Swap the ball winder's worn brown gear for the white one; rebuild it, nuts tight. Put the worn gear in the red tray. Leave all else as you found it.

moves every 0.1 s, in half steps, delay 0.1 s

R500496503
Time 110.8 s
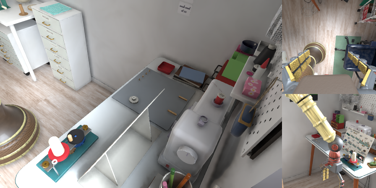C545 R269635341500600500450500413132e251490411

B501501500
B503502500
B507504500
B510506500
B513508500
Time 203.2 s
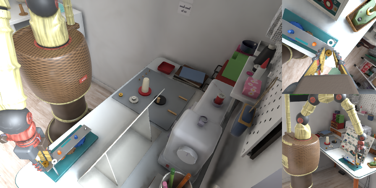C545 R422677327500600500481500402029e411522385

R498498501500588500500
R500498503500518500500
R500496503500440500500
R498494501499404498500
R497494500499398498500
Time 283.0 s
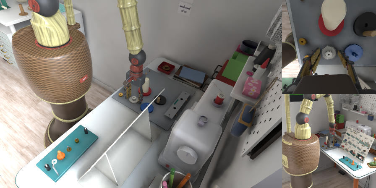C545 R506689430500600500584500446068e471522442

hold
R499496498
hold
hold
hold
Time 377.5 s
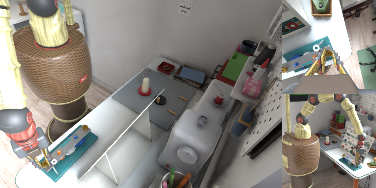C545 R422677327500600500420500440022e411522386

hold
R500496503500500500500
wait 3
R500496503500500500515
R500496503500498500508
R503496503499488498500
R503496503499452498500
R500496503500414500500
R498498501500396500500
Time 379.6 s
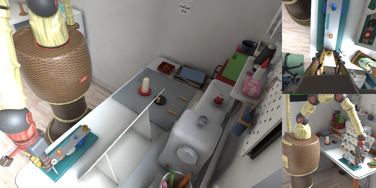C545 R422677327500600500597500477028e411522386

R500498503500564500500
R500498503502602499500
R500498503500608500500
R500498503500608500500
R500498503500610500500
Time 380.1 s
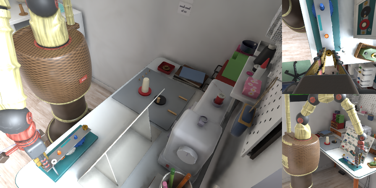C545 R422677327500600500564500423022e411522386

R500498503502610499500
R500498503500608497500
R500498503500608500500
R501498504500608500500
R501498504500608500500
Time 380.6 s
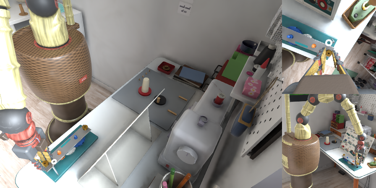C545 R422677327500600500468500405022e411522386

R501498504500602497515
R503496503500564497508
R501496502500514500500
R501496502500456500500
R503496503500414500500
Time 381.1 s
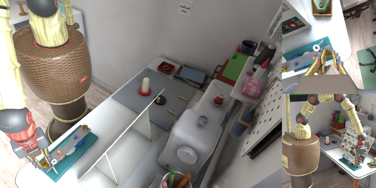C545 R422677327500600500425500434024e411522386

R500496503500396500500
R497496503499392498500
R498496501499390498500
R500496503500390500500
R500496503498392501500
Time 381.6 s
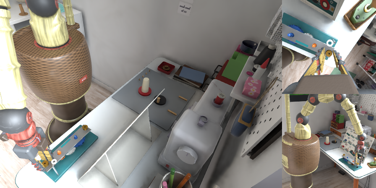C545 R422677327501600500513500401030e411522386

R498498501498392501500
R500496503500392500500
R500496503500392500487
R498496501499392498500
R500496503500406500500
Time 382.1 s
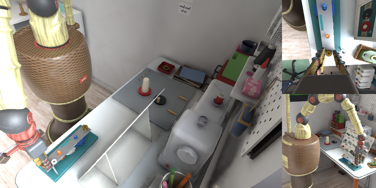C545 R422677327500600500591500459030e411522386

R500496503500482500500
R500496503500564500500
R498496501500602500500
R500496503500608500500
R500496503500608500500
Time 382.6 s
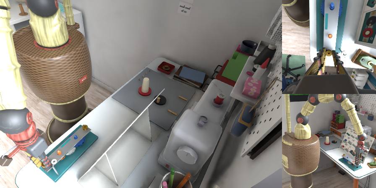C545 R422677327500600501578500438023e411522386

R500496503500608500500
R500496503500608500500
R500496503500608500500
R500496503500610500500
R500496503500610500500
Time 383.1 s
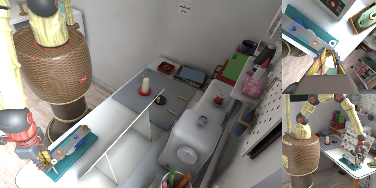C545 R422677327500600500488500401022e411522386

R500496503500608497500
R500496503500600497500
R501496502500564500500
hold
hold
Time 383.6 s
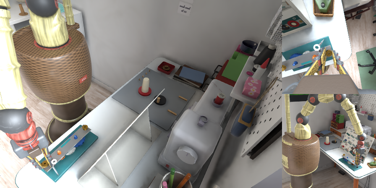C545 R422677327500600500421500439022e411522385

hold
R500496503500500500500
hold
hold
hold
R500496503500500500500
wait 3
R500496503499498498515
R501496502499490498508
R501496502500454500500
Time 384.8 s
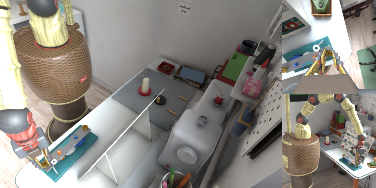C545 R422677327500600500421500439022e411522386

R501496502500414500500
R501496502500396500500
R500496503500392500500
R498496504500390500500
R498496504500392500500
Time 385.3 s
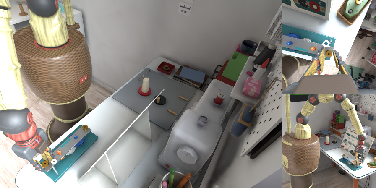C545 R423677327500600501493501400030e411522385

R500496503499392498500
R498496501499392498500
R498498501498392501500
R500498503498392501487
R500496503500390500500
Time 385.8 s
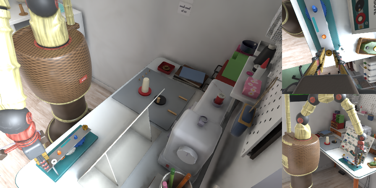C545 R422677327500600500581500441030e411522385

R500494503500406500500
R498496501499482498500
R500498503499564498500
R500496503500602500500
R500496503500608500500
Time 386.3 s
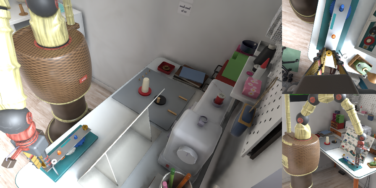C545 R422677327500600500589500455023e411522386

R501496502500610500500
R501496502502610499500
R501496502502608499500
R501496502500608500500
R501496502500610500500
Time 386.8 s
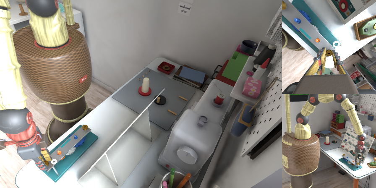C545 R422677327500600500509500400022e411522385

R501496502499610498500
R501496502499608498500
R501496502499602498514
R501496502499564498507
R501496502499514498500
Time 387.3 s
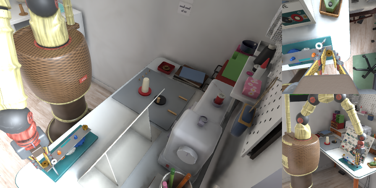C545 R422677327500600500423500436022e411522386

R501496502499458498500
R501496502500414500500
R500496503500394500500
R498496501500390500500
R498496501499392498500
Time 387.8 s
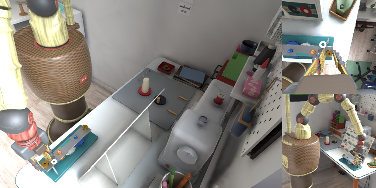C545 R423677327500600500472500404029e411522385

R500496503499392498500
R498496504500390500500
R500496503498390501500
R501496502498392501500
R500496503500392500487
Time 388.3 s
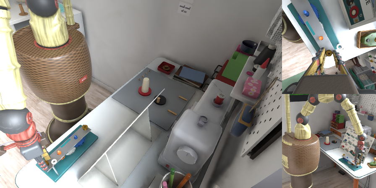C545 R423677327500600500568500427029e411522386

R498496501500392500500
R498496501499406498500
R500496503499482498500
R498496504500564500500
R500496503500602500500
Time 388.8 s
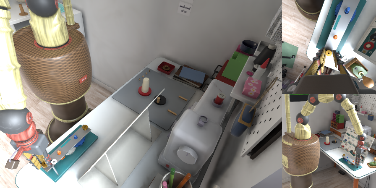C545 R422677327501600500596500474023e411522386

R501496502500610500500
R501496502500610500500
R501496502500608500500
R501496502500608500500
R501496502502610499500
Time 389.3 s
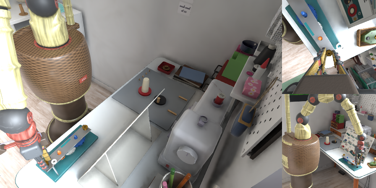C545 R422677327500600500529500404022e411522386

R501496502500610497500
R501496502499610498500
R501496502500610500500
R501496502500602500500
R501496502499562498500
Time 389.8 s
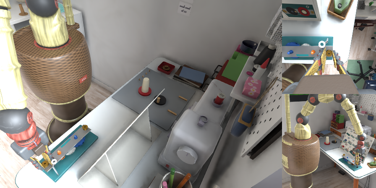C545 R422677327500600500433500426022e411522385

R501496502499522498500
hold
hold
R501496502500500500514
R501496502500492500507
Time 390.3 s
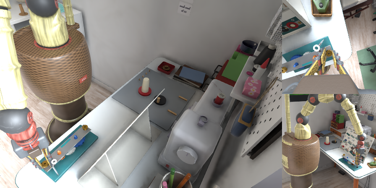C545 R422677327500600500420500439022e411522385

R501496502499454498500
R500496503499414498500
R498496504500394500500
R498496501500392500500
R498496501500392500500
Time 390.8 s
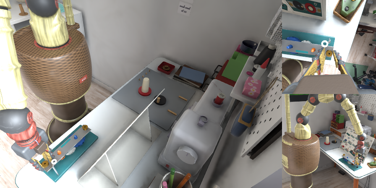C545 R423677327500600500482500402029e411522385

R498496501500392500500
R500496503498390501500
R500498503497390500500
R500498503500392500500
R500496503500392500487
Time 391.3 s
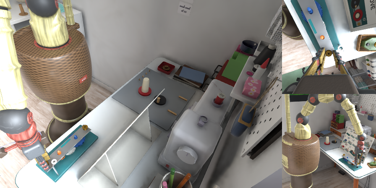C545 R422678327500600500575500434029e411522385

R500496503500392500500
R498496504500408500500
R500496503499482498500
R498496501499564498500
R498496501500602500500
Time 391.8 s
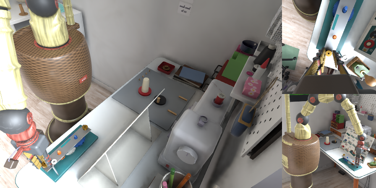C545 R422678327501600500593499464023e411522385

R498496501500608500500
R500496503500608500500
R500496503500608500500
R500496503500608500500
R500496503500610500500
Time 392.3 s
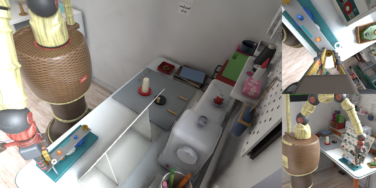C545 R422678327500600500519500402022e411522386

R500496503502610499500
R500496503502608499500
R500496503502608499500
R500496503502602499514
R500496503500562500508
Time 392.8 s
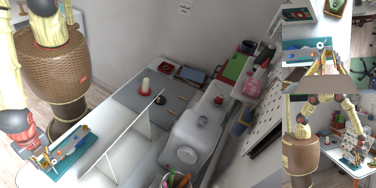C545 R422678327500600500427500432022e411522385

R500496503500514500500
R500496503502458499500
R500496503500414500500
R500496503499396498500
R500496503500392500500
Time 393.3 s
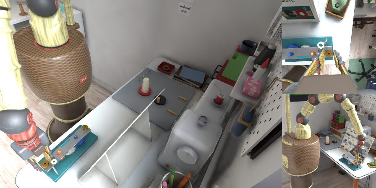C545 R423678327500600500462500407030e411522385

R498496501500390500500
R500496503500390500500
R500496503497392500500
R500496503497392500500
R500496503500392500500
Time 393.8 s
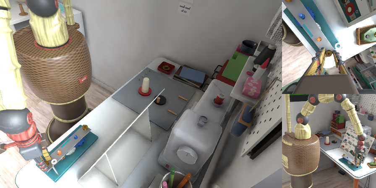C545 R423678327500600500560500420030e411522386

R498496501500392500487
R498496501500392500500
R500496503498406501500
R500496503498482501500
R500496503500564500500
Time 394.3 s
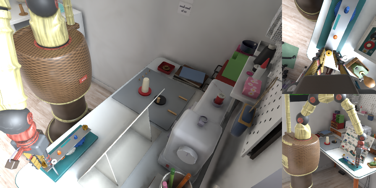C545 R422678327500600500598500481023e411522386

R500496503499602498500
R498496501499610498500
R500496503502610499500
R500496503502608499500
R500496503500608500500
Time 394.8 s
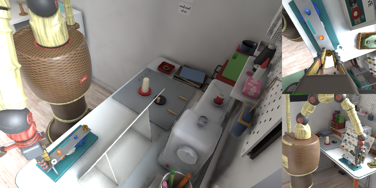C545 R422678327500600500538500407022e411522385

R500496503500608500500
R500496503500608500500
R500496503502608499500
R500496503502610499500
R500496503500602500500
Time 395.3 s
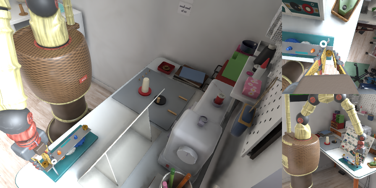C545 R422678327500600500441500420022e411522385

R500496503500562500500
R501496504499522498500
hold
hold
R500496503502500499515
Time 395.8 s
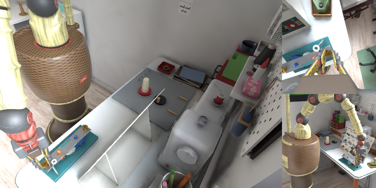C545 R422678327500600500421500439022e411522386

R500496503500492500508
R501496504500454500500
R503496503500414500500
R501496504500394500500
R500496503500390500500
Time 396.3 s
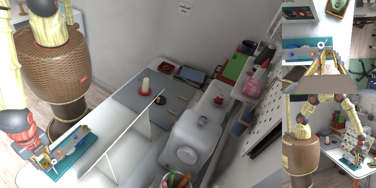C545 R423678327500600500463500407030e411522386

R498496501500390500500
R498496501500392500500
R498496501500392500500
R498496501499392498500
R500496503499392498500
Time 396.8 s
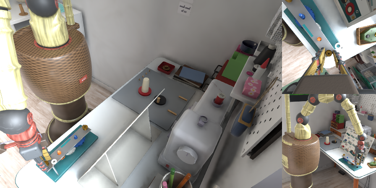C545 R423677327500600500560500420030e411522385

R498498504498392501487
R500496503498392501500
R500496503500406500500
R500496503500482500500
R500498503500564500500
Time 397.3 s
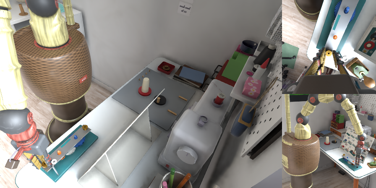C545 R423678327500600500598500481023e411522385

R500496503500602500500
R500496503500608500500
R500496503500608500500
R500496503500610500500
R500496503500610500500
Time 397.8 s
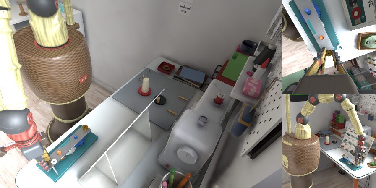C545 R422678327500600500538500407022e411522385

R500496503499608498500
R500496503499608498500
R500496503502608499500
R500496503502608499500
R501496504500602500500
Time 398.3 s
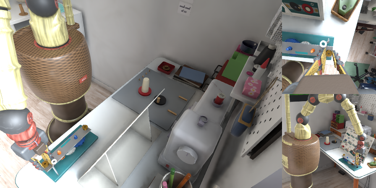C545 R422678327500600500441500419022e411522385

R501496504500564500500
hold
hold
hold
R500496503500500500500
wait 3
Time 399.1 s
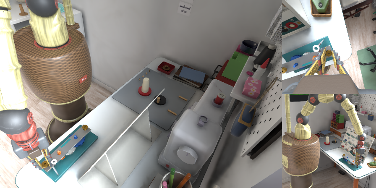C545 R422678327500600500420500440022e411522385

R500496503500500500500
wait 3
R500496503500498500514
R503496503499490498508
R503496503499452498500
R503496503500414500500
R500496503500394500500
R498496501500390500500
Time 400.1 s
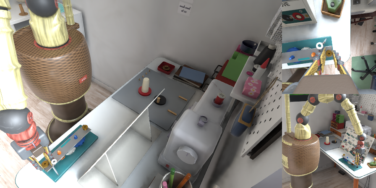C545 R423678327500600500454500411031e411522385

R498496501500392500500
R498496501500392500500
R500496503500390500500
R500496503499390498500
R500496503499390498500
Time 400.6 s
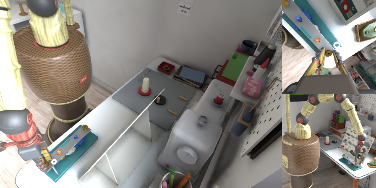C545 R423678327500600501552501415030e411522385

R498496504498390501487
R500496503498392501500
R500496503500400500500
R498498501500436500500
hold
